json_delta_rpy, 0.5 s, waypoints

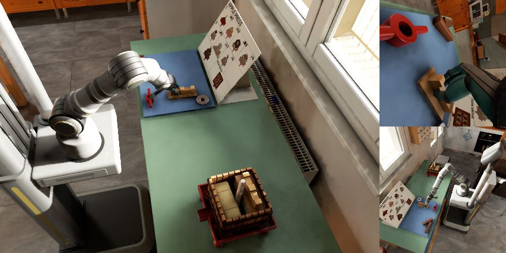R 449 276 40, 44 -1 -90, 4 100 0, 15, tips 13 26 104, 17 53 105, 4 54 105. Base. Camera 289 -677 987, 14 61 -78, 98 -22 1

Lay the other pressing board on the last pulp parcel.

{"arm": {"position": {"x": 0.7, "y": -2.8, "z": 18.1}, "grip": 0.00, "thumb": {"thumb_x": 2.0, "thumb_y": 18.3, "thumb_z": -6.2}, "index": {"index_x": -0.4, "index_y": -12.3, "index_z": -4.2}, "middle": {"middle_x": 0.2, "middle_y": -6.2, "middle_z": -2.2}}, "base": {"forward": 0.0, "left": -0.1, "turn_left": 0.0}}
